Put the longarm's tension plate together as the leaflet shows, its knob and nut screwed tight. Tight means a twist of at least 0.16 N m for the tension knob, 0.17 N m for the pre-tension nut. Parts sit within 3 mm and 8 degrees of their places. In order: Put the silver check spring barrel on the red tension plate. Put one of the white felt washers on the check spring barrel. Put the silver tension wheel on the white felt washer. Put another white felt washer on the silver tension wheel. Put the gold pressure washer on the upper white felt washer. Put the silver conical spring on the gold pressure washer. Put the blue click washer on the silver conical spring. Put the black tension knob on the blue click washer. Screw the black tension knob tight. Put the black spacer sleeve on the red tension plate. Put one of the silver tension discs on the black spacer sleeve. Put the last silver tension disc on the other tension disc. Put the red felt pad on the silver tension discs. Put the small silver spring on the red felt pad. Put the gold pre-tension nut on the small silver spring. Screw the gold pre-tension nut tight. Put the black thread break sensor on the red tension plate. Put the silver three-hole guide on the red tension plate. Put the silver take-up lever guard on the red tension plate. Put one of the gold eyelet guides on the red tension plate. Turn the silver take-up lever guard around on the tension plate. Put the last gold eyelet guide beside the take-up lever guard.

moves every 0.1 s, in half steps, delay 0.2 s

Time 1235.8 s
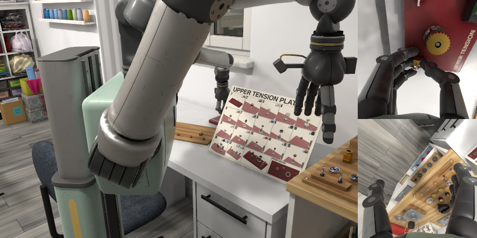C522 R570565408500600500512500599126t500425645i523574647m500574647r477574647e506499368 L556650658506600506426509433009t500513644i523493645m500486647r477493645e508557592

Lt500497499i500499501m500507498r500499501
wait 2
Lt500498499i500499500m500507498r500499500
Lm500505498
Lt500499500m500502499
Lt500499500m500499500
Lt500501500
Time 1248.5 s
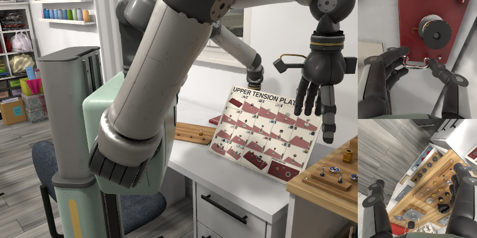C522 R570565408500600500512500599126t500425645i523574647m500574647r477574647e506499368 L582642609498600498574503567046t500529645i523476646m500466647r477476645e526528571

L498500498t500498499i500498501m500507499r500498500
L496502498t500498499
L496502498t500498499i500499500m500506499
L496504498
L498504498t500494499i500501500m500507499r500501500
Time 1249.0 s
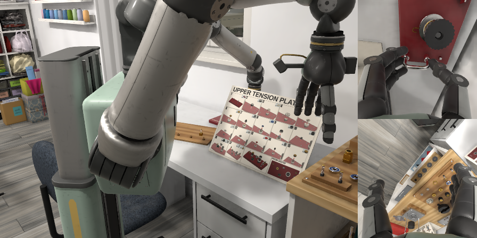C522 R570565408500600500512500599126t500425645i523574647m500574647r477574647e506499368 L582643609498600499574502568047t500531645i523474646m500467647r477473646e526529571

L498504498t500491499i500502500m500508499r500502500
L498504498t500490498r500503500
L498504498t500492499r500502500
L498502498t500495499m500507499r500499500
L498502498t500496499i500499500
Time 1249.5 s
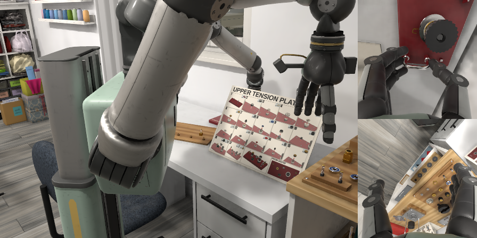C522 R570565408500600500512500599126t500425645i523574647m500574647r477574647e506499368 L582645609498600499574502568046t500530645i523475646m500467647r477474646e526530571

L498504498t500497499i500498500m500506499
L498506498t500497499r500498500
L498506498t500497499
L498506498t500495499m500507499r500500501
L498506498t500492499i500502500m500508499r500502500
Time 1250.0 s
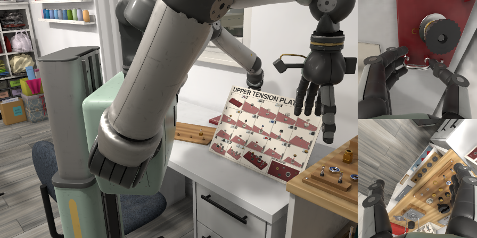C522 R570565408500600500512500599126t500425645i523574647m500574647r477574647e506499368 L582646609498600499574502568046t500531645i523474646m500467647r477473646e527531572

L496506500t500490498i500503499m500509498r500504499
L496506500r500503499
Lt500492499m500508499r500501500
Lt500494499i500499500r500499500
Lt500495499m500508499
